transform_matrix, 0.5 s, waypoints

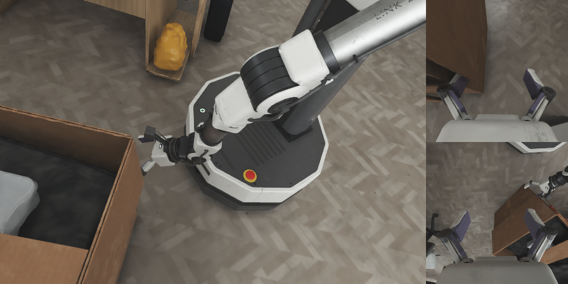R 382 -269 734, 0 0 -100, 0 100 0, 96. L 493 -53 340, 59 -55 -59, -68 -73 0, 96. Camera 659 332 1111, -43 -34 -83, -82 54 20
right matrix: -1.000 0.000 -0.003 0.382 0.000 1.000 0.001 -0.269 0.003 0.001 -1.000 0.734; gripper: 0.096
left matrix: 0.431 -0.681 0.592 0.493 -0.404 -0.733 -0.548 -0.053 0.807 -0.003 -0.591 0.340; gripper: 0.096

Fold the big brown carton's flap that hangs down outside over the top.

right matrix: -1.000 0.000 -0.001 0.381 0.000 1.000 0.000 -0.269 0.001 0.000 -1.000 0.734
left matrix: 0.236 -0.827 0.511 0.448 -0.393 -0.562 -0.728 -0.088 0.889 -0.029 -0.457 0.395
